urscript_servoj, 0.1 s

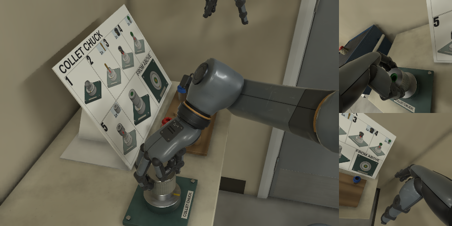R joints 89 50 -57 88 -112 87 -126, 606 -34 250, 0 0 -100, 100 0 0, 96, tips 17 -13 122, 29 106 124, 6 107 125, -18 107 121. L joints 95 107 -113 128 55 -76 112, 493 457 90, 0 0 -100, -44 -90 0, 51, tips 17 -14 124, 27 -81 125, 6 -81 125, -13 -42 57. Torso joints 567. Camera 212 841 588, 46 -67 -59, -83 -56 -1
servoj([1.5550, 0.8804, -0.9896, 1.5297, -1.9628, 1.5225, -2.2037]) # right
rq_move(0) # right
set_thumb([0.017, -0.013, 0.122]) # right
set_index([0.029, 0.106, 0.124]) # right
set_middle([0.006, 0.107, 0.125]) # right
set_ring([-0.018, 0.107, 0.121]) # right
servoj([1.6636, 1.8661, -1.9716, 2.2415, 0.9676, -1.3299, 1.9547]) # left
rq_move(121) # left
set_thumb([0.017, -0.014, 0.124]) # left
set_index([0.027, -0.081, 0.125]) # left
set_middle([0.006, -0.081, 0.125]) # left
set_ring([-0.013, -0.042, 0.057]) # left
set_torso([0.567])

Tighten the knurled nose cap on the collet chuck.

servoj([1.6447, 1.9210, -1.9694, 2.2666, 0.9179, -1.2325, 1.8253]) # left
rq_move(161) # left
set_thumb([0.018, -0.033, 0.121]) # left
set_index([0.026, -0.070, 0.124]) # left
set_middle([0.006, -0.069, 0.123]) # left
